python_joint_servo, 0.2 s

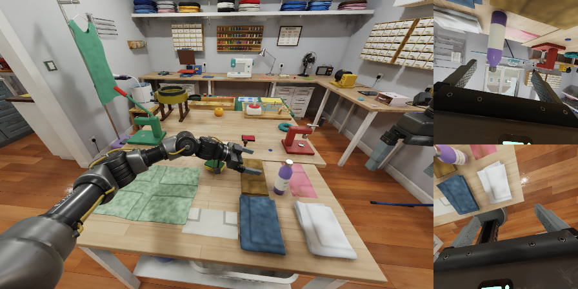R joints 150 40 -130 106 -84 42 142, 454 -358 331, 0 0 -100, 0 -100 0, 110. L joints 72 23 -72 88 -35 5 66, 624 -58 159, 23 -90 -37, 97 22 6, 110. Torso joints 656. Base. Camera 137 14 569, 81 14 -57, 17 -99 0
right.servo_j([2.618, 0.697, -2.266, 1.852, -1.462, 0.730, 2.486])
right.gripper.move(0.110)
left.servo_j([1.253, 0.407, -1.255, 1.534, -0.604, 0.084, 1.148])
left.gripper.move(0.110)
torso.move(0.656)
base.move(0.000, 0.000, 0.000)

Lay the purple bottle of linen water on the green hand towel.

right.servo_j([2.619, 0.697, -2.265, 1.851, -1.463, 0.732, 2.485])
left.servo_j([1.294, 0.332, -1.301, 1.497, -0.658, 0.059, 1.211])
